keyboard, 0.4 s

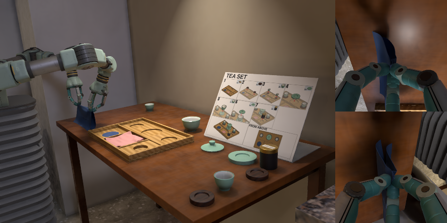R -410 334 1507, -42 91 -3, -91 -42 -3, 0, tips 0 -8 148, 6 5 148, -4 6 149. L -537 334 1689, 11 98 -17, 44 11 89, 0, tips 0 6 147, 7 -7 148, -7 0 148. Base. Camera 442, -2 24 97, 100 7 0

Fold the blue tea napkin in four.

R> d18 f14 w13 k1 L> d19 f13 w12
